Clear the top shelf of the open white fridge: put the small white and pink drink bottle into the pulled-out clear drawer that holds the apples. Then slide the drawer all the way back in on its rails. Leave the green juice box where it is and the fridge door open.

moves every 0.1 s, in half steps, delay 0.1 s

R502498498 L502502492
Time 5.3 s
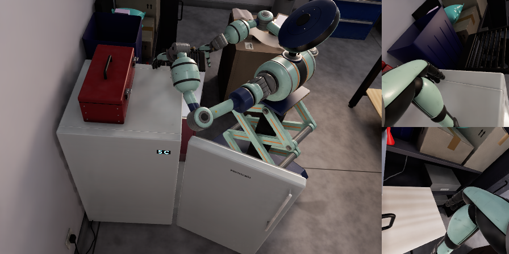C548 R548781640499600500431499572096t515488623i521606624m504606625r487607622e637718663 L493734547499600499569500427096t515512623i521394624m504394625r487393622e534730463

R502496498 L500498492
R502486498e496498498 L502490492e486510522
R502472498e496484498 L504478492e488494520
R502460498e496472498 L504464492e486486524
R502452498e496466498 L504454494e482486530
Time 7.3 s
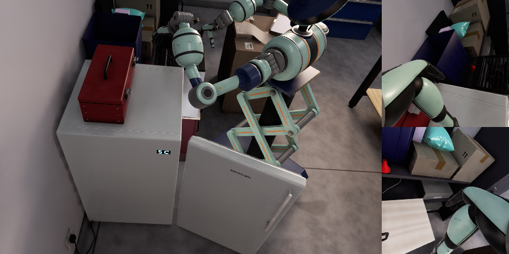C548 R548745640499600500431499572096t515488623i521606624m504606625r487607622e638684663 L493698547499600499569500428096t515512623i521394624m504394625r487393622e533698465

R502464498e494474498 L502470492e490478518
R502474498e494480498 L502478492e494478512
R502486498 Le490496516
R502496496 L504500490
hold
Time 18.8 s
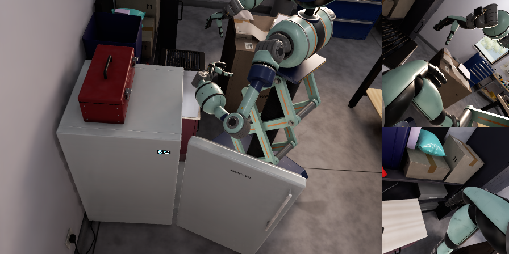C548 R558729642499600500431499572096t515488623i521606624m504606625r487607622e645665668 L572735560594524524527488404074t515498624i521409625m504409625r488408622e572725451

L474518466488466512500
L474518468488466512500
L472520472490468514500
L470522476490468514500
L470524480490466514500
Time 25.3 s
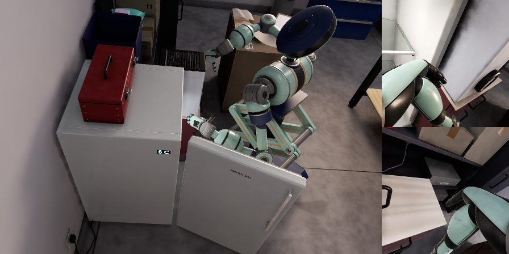C548 R558790642499600500431499572096t515488623i521606624m504606625r487607622e645725668 L545819550532558574593493465074t515498624i521409625m504409625r488408622e628810478

R500542500e496552498 L502542498e484552506
R500538500e496552498 L502538500e484552506
R502528498e498544500 L502530500e482548504
R502520498e498534500 L500522498e482536504
R502512498 L500514498e484522504
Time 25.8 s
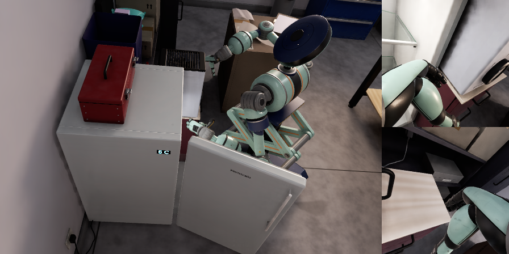C548 R558801642499600500431500572096t515488623i521606624m504606625r487607622e645737668 L545830550532558574593493465074t515498624i521409625m504409625r488408622e627822478

Le486510506
hold
hold
hold
hold
L472482482506486504500e480494476
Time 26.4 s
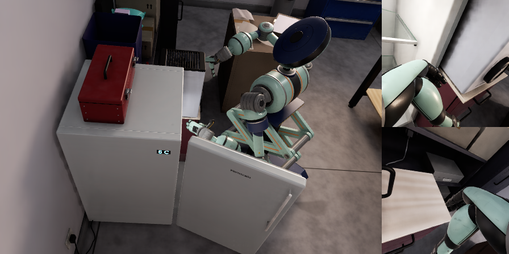C548 R558802642499600500431499572096t515488623i521606624m504606625r487607622e645738668 L545831550532558574593493465074t515498624i521409625m504409625r488408622e627824477

L442464466512472506500e470480448
L426460459516468508500e462476442
L422464463516466508500e460480454
L416470463516466508500e458490470
L412472461516466508500e458504492
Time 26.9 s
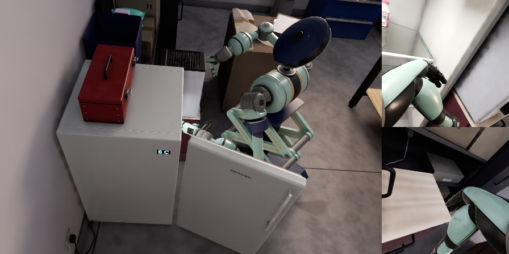C548 R558802642499600500431499572096t515488623i521606624m504606625r487607622e645738668 L529823544512552585599501485074t515498624i521409625m504409625r488408622e622819466

L410476461516466508500e458524522
L406480461514466506500
L406484463514466506500
L406486461514466506500
L408490459512468504500
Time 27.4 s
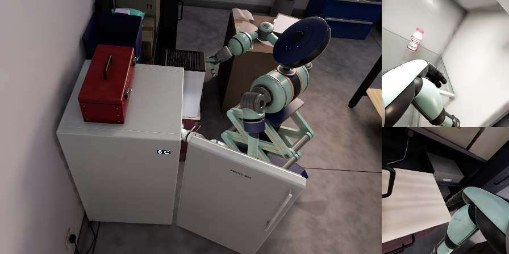C548 R558802642499600500431499572096t515488623i521606624m504606625r487607622e645739668 L504817534482539590598507516075t515498624i521409625m504409625r488408622e613823469

L406492457512470504500
L406494455512470504500
L406496453512470504500
L410498453512470502500
L410500449512470502500
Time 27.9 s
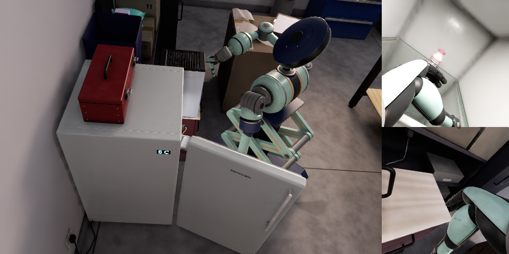C548 R558802642499600500431499572096t515488623i521606624m504606625r487607622e645739668 L477814523457527586590507543074t515498624i521409625m504409625r488408622e599829482

L410502445510472500500
L412504443510472500500
L414504439510472500500
L424504443510474500500
L452502462506482500500
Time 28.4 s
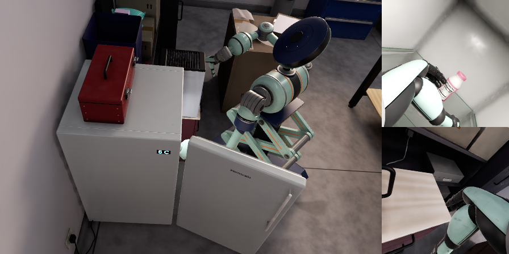C548 R558802642499600500431499572096t515488623i521606624m504606625r487607622e645739668 L455814509438519576578502563075t515498624i521409625m504409625r488408622e582830493

hold
L500500496
hold
hold
hold
L502498500
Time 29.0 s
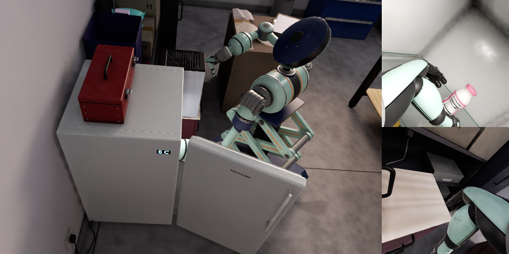C548 R558803642499600500431499572096t515488623i521606624m504606625r487607622e645739668 L447814503430516570571500571075t515498624i521409625m504409625r488408622e577829496

L500500502
L500500502
hold
hold
L480502504t500498500i500503500m500502500r500502500
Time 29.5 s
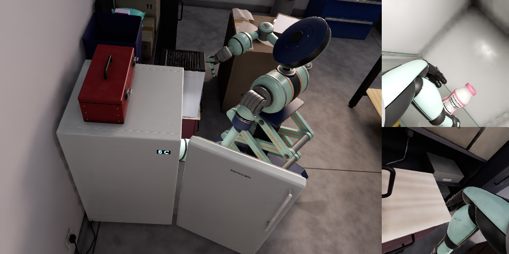C548 R558803642499600500431499572096t515488623i521606624m504606625r487607622e645739668 L446814503430516570571500571075t515498624i521409625m504409625r488408622e577829497

L458506512t500495500i500506500m500505500r500505500
L450506518t500495500m500505500r500505500
L454506522t500496500m500501500
L458506526t501484499i500509500m500504499r500502500
L464506528t500498500i500502500m500501500r500501500
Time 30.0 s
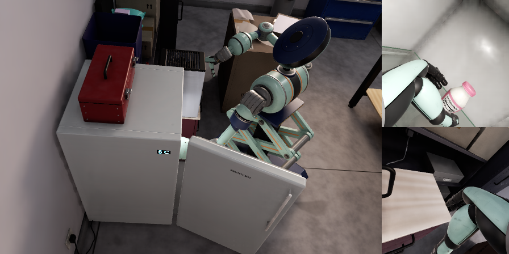C548 R558803642499600500431499572096t515488623i521606624m504606625r487607622e645739668 L436816507431516570571500570063t515492624i521415625m504413625r488413622e568826499

L478504518500500498500t500503500i500498500m500501500
L494500506
L500498500500500500500
hold
L502500498
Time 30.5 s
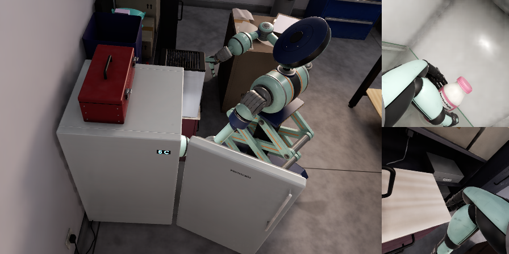C548 R558802642499600500431499572096t515488623i521606624m504606625r487607622e645739668 L431817511431517570571500570062t515492624i521415625m504415625r488414622e563824502

hold
hold
L502498498
hold
L502498498
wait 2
Lt500496500i500504500m500503500r500503500
Lt500495500i500505500m500505500r500505500
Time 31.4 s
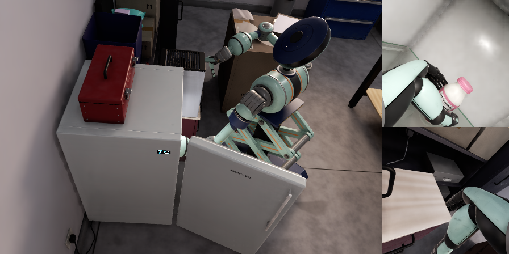C548 R558803642499600500431499572096t515488623i521606624m504606625r487607622e645739668 L432817511431517570571500570062t515492624i521415625m504415625r488414622e564825501

Lt500495500i500505500m500505500r500505500
Lt500495500i500505500m500505500r500505500
Li500505500m500505500r500505500
Lt500496500i500505500m500505500r500505500
Lt500496500i500505500m500505500r500505500
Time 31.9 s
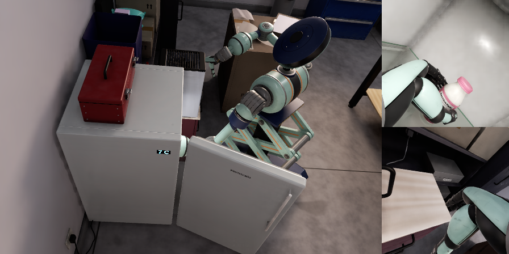C548 R558803642499600500431499572096t515488623i521606624m504606625r487607622e645739668 L432817511431517570571500570046t515484624i521423625m504423625r488422622e564825501

Lt500496500i500505500m500505500r500505500
Lt500496500i500505500m500505500r500505500
Lt500501500i500502500m500505500r500505500
Li500499500m500505500r500499500
Lt500495500i500502500m499500500r500501500
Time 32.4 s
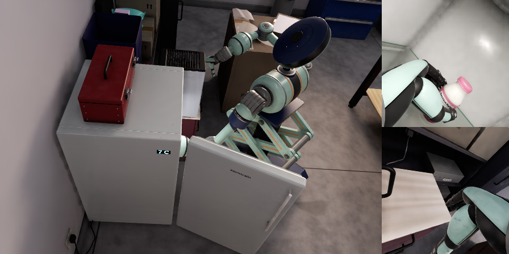C548 R558803642499600500431499572096t515488623i521606624m504606625r487607622e645739668 L432817511431517570571500570039t515483625i521429625m504430625r488429622e564825501

Lt501485498i500506499m500500499r500502499
Lt501478496i500511498m500503499
L502492498t501479495i500512497m501505498r500503499
L504480496t500479495i499513497m500507498
L510466492i499514497
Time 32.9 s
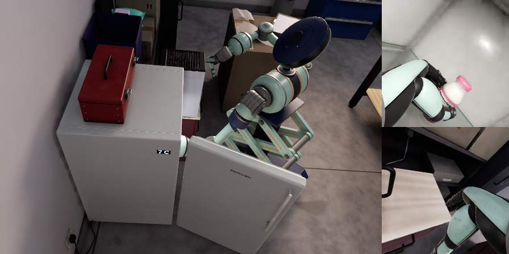C548 R558803642499600500431499572096t515488623i521606624m504606625r487607622e645739668 L432816510431517570571500570035t516479624i521429625m504430625r487428621e564825502

L518456484m500507498
L518462484
L510480490
hold
hold
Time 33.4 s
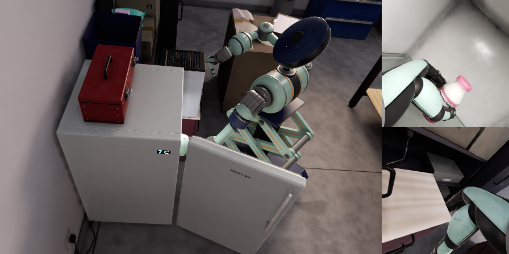C548 R558802642499600500431499572096t515488623i521606624m504606625r487607622e645739668 L435809508431517570571500570035t515479624i520429626m504430625r487428621e564825502

hold
hold
L502498500
hold
hold
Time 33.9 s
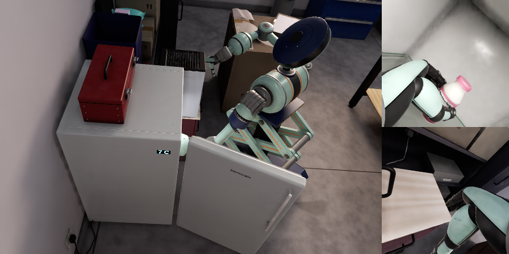C548 R558803642499600500431499572096t515488623i521606624m504606625r487607622e645739668 L435809508431517570571500570035t515479624i520429626m504430625r487428621e564825502

hold
L544486508494502500500
L588476519488504498500
L610474521486506496500
L612478519484508496500
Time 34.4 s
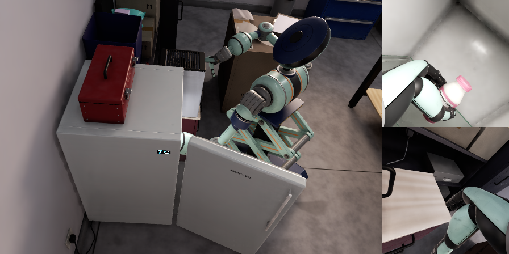C548 R558803642499600500431499572096t515488623i521606624m504606625r487607622e645739668 L446806511432522570572503569035t515479624i520429626m504430625r487428621e571828503

L610486519482508496500
L612490519482510494500
L610498517480510492500e578508461
L610508515478512492500e585494421
L608522513476514490500e587478393
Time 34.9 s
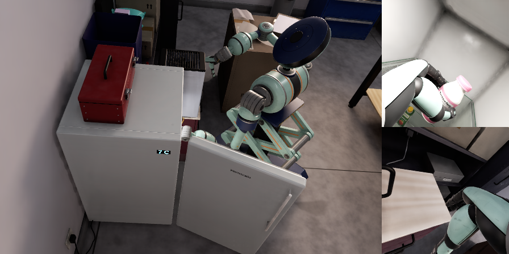C548 R558803642499600500431500572096t515488623i521606624m504606625r487607622e645739668 L472804515438536570577509564035t515479624i520429626m504430625r487428621e593834499

L604536513474514488500e579462383
L594552515472516486500e565450386
L584566513470516484500e551450410
L570578511470516482500e536464448
L560590512468516482500e524476470
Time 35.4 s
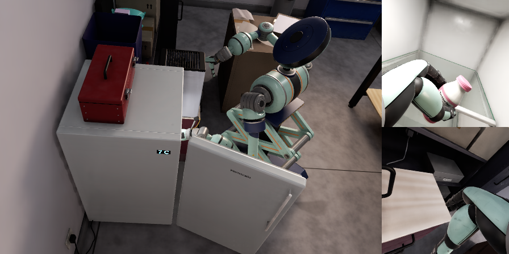C548 R558803642499600500431500572096t515488623i521606624m504606625r487607622e645739668 L498816519451559565585514551035t515479624i520429626m504430625r487428621e615824471

L546598512470516482500e506484476
L536600510470514484500e494494486
L528602510472512484500e484504500
L522604512472512484500
L516606514472512484500
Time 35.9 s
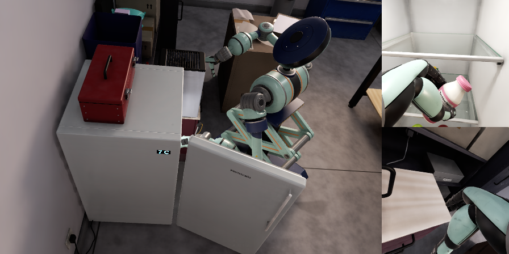C548 R558803642499600500431499572096t515488623i521606624m504606625r487607622e645739668 L511846523472583548593512534035t515479624i520429626m504430625r487428621e621819465

L514604514474512484500
L512604516474510484500
L510606516474510486500e462524534
L508604518474510486500e458524536
L508606518474510486500e458526542
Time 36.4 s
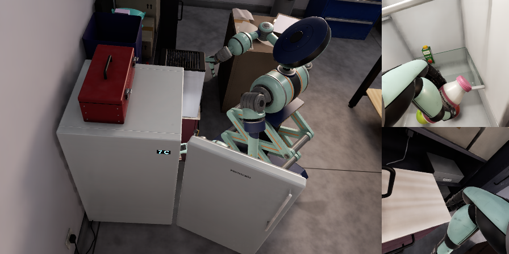C548 R558802642499600500431499572096t515488623i521606624m504606625r487607622e645739668 L514876526488595528597505523035t515479624i520429626m504430625r487428621e615823470

L510608518472510486500e458530550
L512604520472510486500
L514604522472510486500t499480495
L516604522472510486500e452522560
L522604522472510486500e450520562
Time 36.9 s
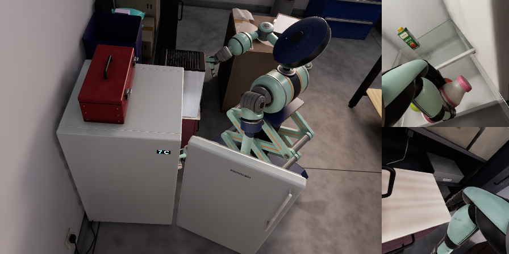C548 R558803642499600500431499572096t515488623i521606624m504606625r487607622e645739668 L517902530502600506599497514035t515479624i520429626m504430625r487428621e606830482

L524600522472510488500e453518570
L520582518482508490500
L512562508492504496500e464506544
L504552500e462502528
L502546498500500500500e464502530
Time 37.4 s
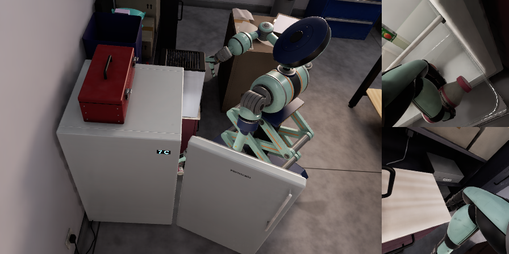C548 R558802642499600500431499572096t515488623i521606624m504606625r487607622e645738668 L522928534511598486599490508035t514480624i520430626m504430625r487428621e596833496

L500526500e478504524
L502508500
L500498500500500500500
hold
hold
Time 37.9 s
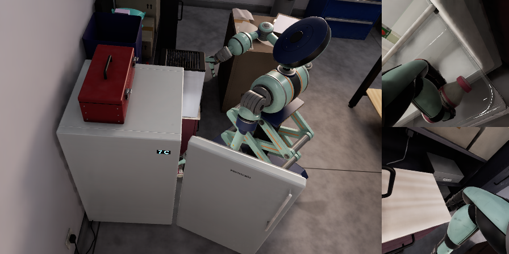C548 R558803642499600500431499572096t515488623i521606624m504606625r487607622e645739668 L522933534512598486599490509035t514480624i520430626m504430625r487428621e593833498

L500502500
L498506500
L496508500
L496508500
L498508500
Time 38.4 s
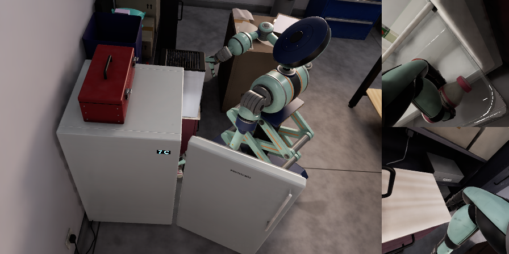C548 R558803642499600500431499572096t515488623i521606624m504606625r487607622e645739668 L522935534512598486599489509035t514480624i520430626m504430625r487428621e592834500

L498506502t501480495r500502500
L498506500
L502496500
hold
hold
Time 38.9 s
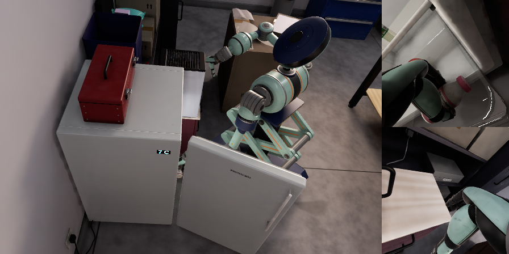C548 R558803642499600500431499572096t515488623i521606624m504606625r487607622e645739668 L521936534512598486599490508034t514480624i520430626m504431625r487428622e591834501

hold
hold
hold
Lt502485497i500510498m501504499
L500496500t500495499i500503499m500502499r500501500
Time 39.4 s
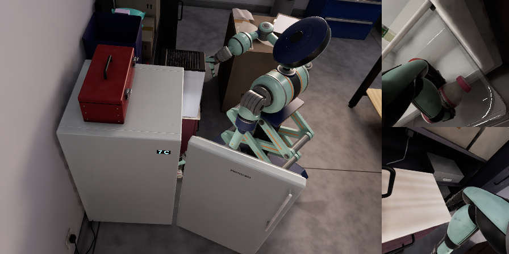C548 R558803642499600500431499572096t515488623i521606624m504606625r487607622e645739668 L521936534512598486599490509034t514480624i520430626m504431625r487428622e591834501

Lt499500500i500499500m499500500r500499500
Lt499500500m500499500
Lt499500500i500499500m500499500r500498500
Lt500501500m500499500
Lt500503500i500497500m500497500r500497500
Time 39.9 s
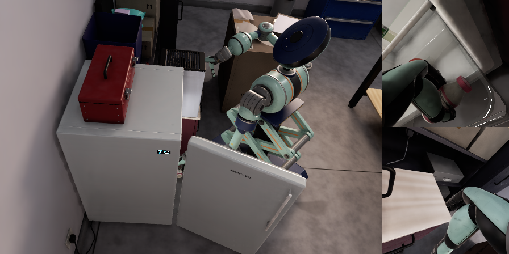C548 R558803642499600500431499572096t515488623i521606624m504606625r487607622e645739668 L521936534512598486599490509039t514482624i521428626m504429625r487427622e591834501

Lt500507500i500491500m500491500r500494500
Lt501509500i500489500m500489500r500491500
Lt501509500i500490500m500490500r500490500
Lt501504500
Lt500501500
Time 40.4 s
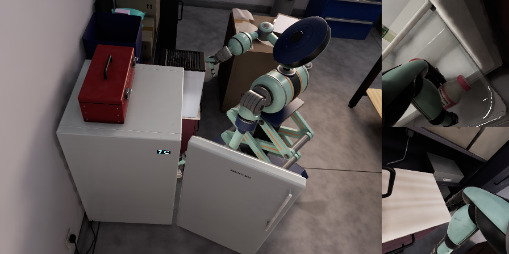C548 R558803642499600500431499572096t515488623i521606624m504606625r487607622e645739668 L521936534512598486599490509061t515492624i521416626m503416625r487416622e591834501

L502480498
L502452498
L498432498
L492426496
L492420488502502502500
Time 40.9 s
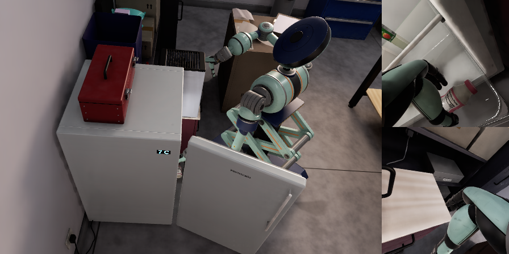C548 R558803642499600500431499572096t515488623i521606624m504606625r487607622e645739668 L521927534511598486599490508063t515492624i521414626m504415625r487414622e594833495

L496412478504502502500
L518412470506502504500
L544420468506504504500e538476432
L570440469506504504500e554474434
L584460469506504504500e566472446
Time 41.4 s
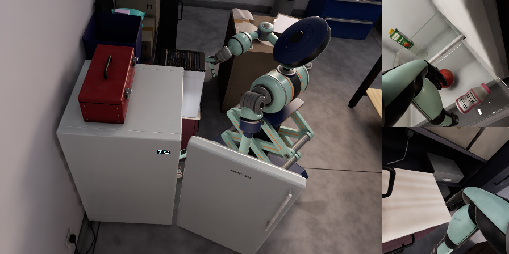C548 R558803642499600500431499572096t515488623i521606624m504606625r487607622e645738668 L526904528508599490600493505063t515492624i521414626m504415625r487414622e602828479

L596480469506504504500e576470457
L598494471506504504500e578470467
L600512471506502504500e578470477
L594526471506502504500e556468474
L584542471506504504500e534474478
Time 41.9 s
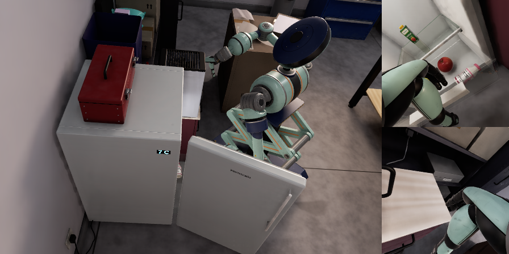C548 R558803642499600500431500572096t515488623i521606624m504606625r487607622e645739668 L548901521504600494600496502063t515492624i521414626m504415625r487414622e623819466

L576560471506504504500e516484484
L560576470506504502500e502500500
L538586472504504502500e482512510
L522568480504502500500e474516512
L508530492e480510506
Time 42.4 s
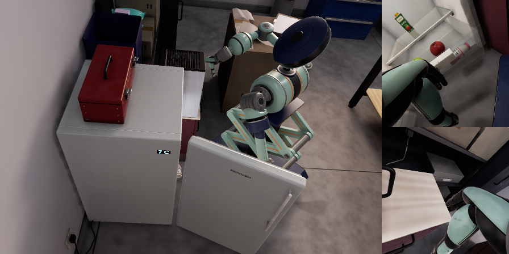C548 R558802642499600500431499572096t515488623i521606624m504606625r487607622e645738668 L566920513501600499600499498063t515492624i521414626m504415625r487414622e628815463

Le488506502
hold
L500500498
hold
L496500498
L482498500500500502500
L470500500
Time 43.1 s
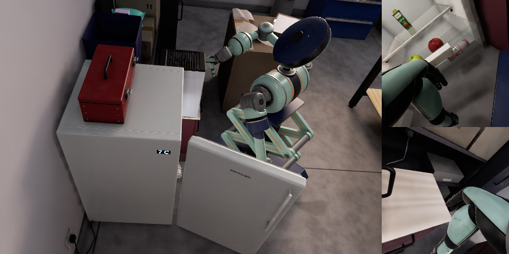C548 R558803642499600500431499572096t515488623i521606624m504606625r487607622e645738668 L566922513501600500600499498063t515492624i521414626m504415625r487414622e626816464

L466500500
L468500500
L468500500
L460498500
L450498502m501496500
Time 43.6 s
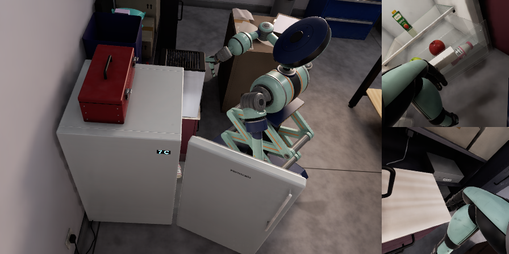C548 R558802642499600500431499572096t515488623i521606624m504606625r487607622e645738668 L558922513500600500600500498061t515492624i521414626m504417625r487414622e621818464

L444500500
L436500502m501495500
L432500502e432510504
L428500501m500495499e426508505
L426500501
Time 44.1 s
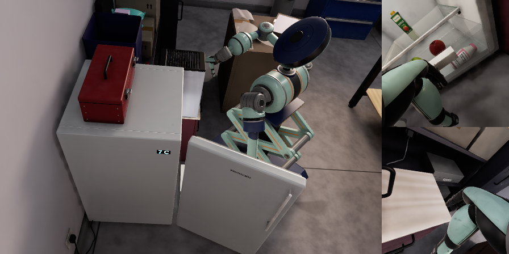C548 R558803642499600500431499572096t515488623i521606624m504606625r487607622e645739668 L544922513500600500600500498062t515492624i521414626m504416626r487414622e610820464

L426498501
L426498501
L430498501
L434498502
L442498502
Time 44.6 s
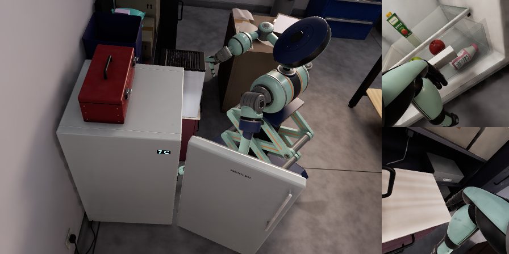C548 R558803642499600500431499572096t515488623i521606624m504606625r487607622e645738668 L526923513500600500600500498063t515492624i521414626m504414625r487414622e596821467

L450498500
L460498500
L466498500m499498500
L474498500
L482500500
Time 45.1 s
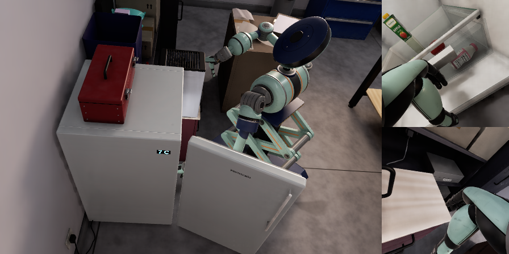C548 R558803642499600500431499572096t515488623i521606624m504606625r487607622e645738668 L514923514500600500600500498063t515492624i521414626m504414625r487414622e587822470

L490500500
Lm500498500
hold
hold
Lm500499500
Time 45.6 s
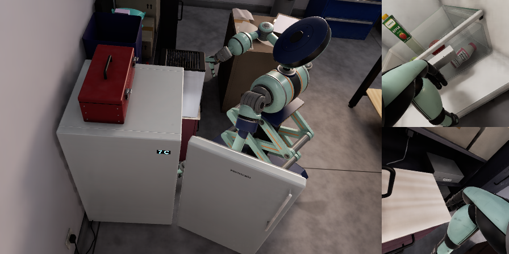C548 R558803642499600500431499572096t515488623i521606624m504606625r487607622e645738668 L512923514500600500600500498063t515492624i521414626m504414625r487414622e586822471

L498498500
L494498500
L492500500
L490500500
L490500500
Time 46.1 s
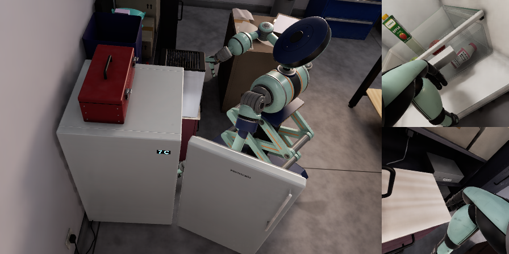C548 R558803642499600500431499572096t515488623i521606624m504606625r487607622e645738668 L511923514500600500600500498063t515492624i521414626m504415625r487414622e585822471

L488498500
L488498500m500497500
L500498500500500500500
hold
Lm499495500
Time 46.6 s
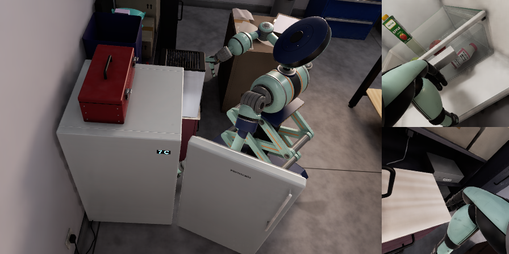C548 R558803642499600500431499572096t515488623i521606624m504606625r487607622e645738668 L510923514499600500600501498062t515492624i521414626m504417626r487414622e585822471

L500498500
hold
hold
L534488498500502498500
L570478499
L592476497m501501500
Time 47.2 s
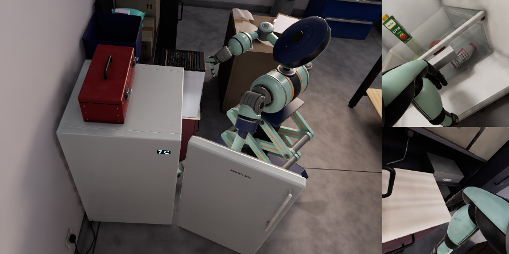C548 R558803642499600500431499572096t515488623i521606624m504606625r487607622e645738668 L512922514500600500600500498064t515492624i521414626m503413626r487414622e586821470

L590476499m501502500
L590476497
L582476499e552488478
L552484498m500501500e528492488
L518496500e504500500
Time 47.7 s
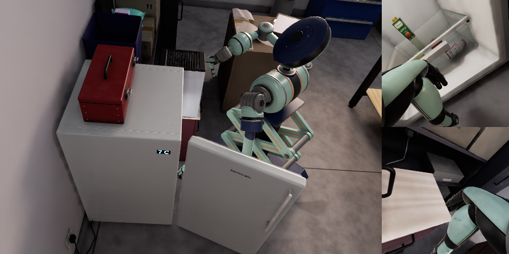C548 R558803642499600500431499572096t515488623i521606624m504606625r487607622e645738668 L535915513500600500600500498063t515492624i521414626m504414626r487414622e603817461

Le492504504
L502500500
hold
hold
hold
